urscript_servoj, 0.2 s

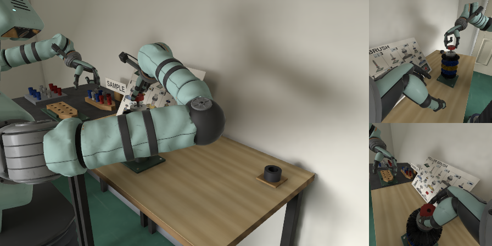R joints 96 58 -56 111 110 -66 76, 490 10 236, -28 46 -84, 86 51 0, 20, tips 13 16 104, 13 60 105, 5 38 53. L joints 39 93 -9 111 156 -75 28, 443 251 221, -36 -53 -77, -83 55 0, 41, tips 12 -2 104, 12 -76 106, 5 -37 62. Torso joints 155. Base. Camera -31 -766 537, 63 67 -39, 73 -68 0
servoj([1.6840, 1.0187, -0.9769, 1.9412, 1.9215, -1.1485, 1.3273]) # right
rq_move(191) # right
set_thumb([0.013, 0.016, 0.104]) # right
set_index([0.013, 0.060, 0.105]) # right
set_middle([0.005, 0.038, 0.053]) # right
servoj([0.6808, 1.6237, -0.1571, 1.9319, 2.7196, -1.3037, 0.4910]) # left
rq_move(124) # left
set_thumb([0.012, -0.002, 0.104]) # left
set_index([0.012, -0.076, 0.106]) # left
set_middle([0.005, -0.037, 0.062]) # left
set_torso([0.155])
set_base([0.000, 0.000, 0.0000])

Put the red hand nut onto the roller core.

servoj([1.6779, 1.0159, -0.9794, 1.9433, 1.9120, -1.1438, 1.3276]) # right
rq_move(239) # right
set_thumb([0.014, 0.031, 0.101]) # right
set_index([0.015, 0.045, 0.101]) # right
set_thumb([0.012, -0.003, 0.104]) # left
set_base([0.000, 0.000, 0.0002])
